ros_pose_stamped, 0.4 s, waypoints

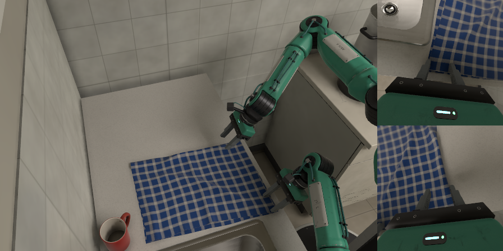R 468 -468 64, 54 -5 -84, -10 -100 0, 50. L 407 -204 18, 59 -2 -81, -3 -100 -1, 49. Camera 835 175 973, -21 -63 -75, -95 31 1
right_pose: {position: {x: 0.4684, y: -0.4677, z: 0.0641}, orientation: {x: 0.959, y: -0.047, z: 0.281, w: 0.013}}
right_gripper: {position: 0.0502}
left_pose: {position: {x: 0.4069, y: -0.2040, z: 0.0182}, orientation: {x: 0.951, y: -0.017, z: 0.308, w: 0.003}}
left_gripper: {position: 0.0489}

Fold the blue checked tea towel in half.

right_pose: {position: {x: 0.4126, y: -0.4669, z: 0.0349}, orientation: {x: 0.953, y: -0.008, z: 0.302, w: 0.003}}
left_pose: {position: {x: 0.4071, y: -0.2039, z: 0.0163}, orientation: {x: 0.952, y: -0.017, z: 0.306, w: 0.001}}
